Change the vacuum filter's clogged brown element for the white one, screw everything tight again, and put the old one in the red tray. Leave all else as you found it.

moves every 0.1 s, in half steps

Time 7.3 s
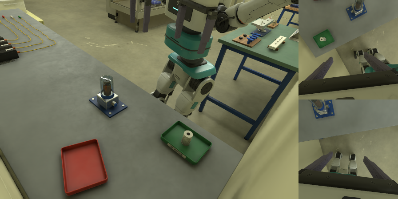C540 R493586488500600500451500587128e465546552 L542575419500600500451500587128e616518413

hold
B505500496
B518500485
B534499473
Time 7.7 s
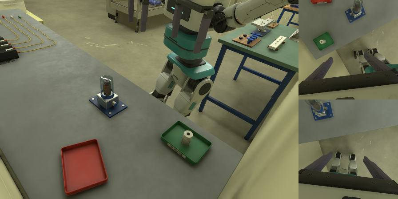C540 R489585489499600500454500589128e463546553 L535574418499600500454500589128e611518411

R492504498 B545498464
B547498462
L499500502 B541499466
B529500476
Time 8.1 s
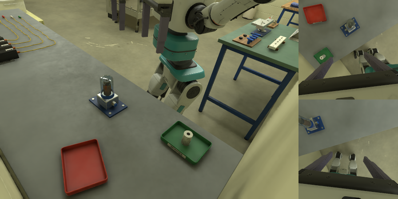C540 R466586490500600500464500593128e448546557 L505575415501600500464500593128e581518400

B512500489
hold
hold
hold
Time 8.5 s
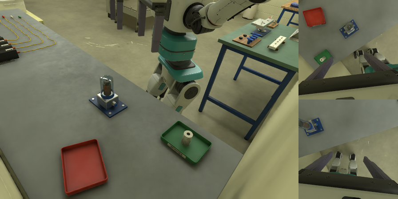C540 R466586490500600500465500594128e446546558 L504574415500600500464500593128e575518398

hold
hold
hold
L491508500500516500462
